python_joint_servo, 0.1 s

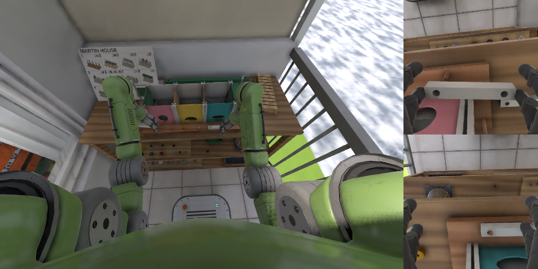R joints 0 -25 85 55 114 154 25, 467 -199 72, 0 -1 -100, 0 100 -1, 126, tips 19 -74 147, 18 74 146, -18 74 146, -18 -74 147. L joints 11 -8 75 51 106 163 -2, 504 280 88, -1 1 -100, 13 99 1, 116, tips 19 66 146, 18 -66 146, -18 -67 146, -18 67 146. Torso joints 626. Base. Camera 100 -3 676, 50 -3 -86, -5 -100 0
right.servo_j([0.000, -0.430, 1.485, 0.955, 1.995, 2.691, 0.430])
right.gripper.move(0.126)
right.move_thumb(0.019, -0.074, 0.147)
right.move_index(0.018, 0.074, 0.146)
right.move_middle(-0.018, 0.074, 0.146)
right.move_ring(-0.018, -0.074, 0.147)
left.servo_j([0.188, -0.147, 1.308, 0.890, 1.857, 2.838, -0.030])
left.gripper.move(0.116)
left.move_thumb(0.019, 0.066, 0.146)
left.move_index(0.018, -0.066, 0.146)
left.move_middle(-0.018, -0.067, 0.146)
left.move_ring(-0.018, 0.067, 0.146)
torso.move(0.626)
base.move(0.000, 0.000, 0.000)

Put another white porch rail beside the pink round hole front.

right.servo_j([0.001, -0.429, 1.484, 0.956, 1.996, 2.691, 0.431])
right.move_index(0.018, 0.074, 0.147)
right.move_middle(-0.018, 0.073, 0.147)
right.move_ring(-0.018, -0.074, 0.146)
left.servo_j([0.077, -0.156, 1.296, 0.902, 1.818, 2.884, 0.115])
left.move_middle(-0.018, -0.063, 0.148)
left.move_ring(-0.018, 0.062, 0.147)
